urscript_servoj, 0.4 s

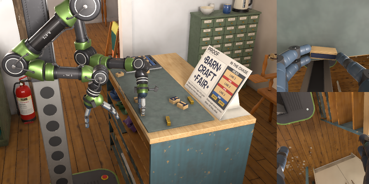R joints 10 -58 142 -1 -107 -3, 108 -226 96, 27 -3 -96, 96 -11 27, 126, tips 0 -75 146, 12 74 147, -12 74 147. L joints -42 -1 97 35 -77 118, 347 -99 41, 0 0 -100, -20 -98 0, 46, tips 0 33 145, 12 -30 146, -12 -30 147. Torso joints 755. Base. Camera -68 -1429 876, 25 85 -47, 96 -29 -1
servoj([0.1713, -1.0197, 2.4702, -0.0231, -1.8739, -0.0563]) # right
rq_move(0) # right
set_thumb([0.000, -0.075, 0.146]) # right
set_index([0.012, 0.074, 0.147]) # right
set_middle([-0.012, 0.074, 0.147]) # right
servoj([-0.7271, -0.0121, 1.7016, 0.6100, -1.3452, 2.0593]) # left
rq_move(162) # left
set_thumb([0.000, 0.033, 0.145]) # left
set_index([0.012, -0.030, 0.146]) # left
set_middle([-0.012, -0.030, 0.147]) # left
set_torso([0.755])
set_base([0.000, 0.000, 0.0000])

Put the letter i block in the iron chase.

servoj([0.1698, -1.0197, 2.4703, -0.0225, -1.8741, -0.0548]) # right
servoj([-0.7088, -0.0169, 1.8129, 0.5988, -1.4323, 2.1203]) # left
rq_move(195) # left
set_thumb([0.000, 0.021, 0.143]) # left
set_index([0.012, -0.021, 0.145]) # left
set_middle([-0.012, -0.023, 0.145]) # left
set_base([0.000, 0.000, 0.0001])
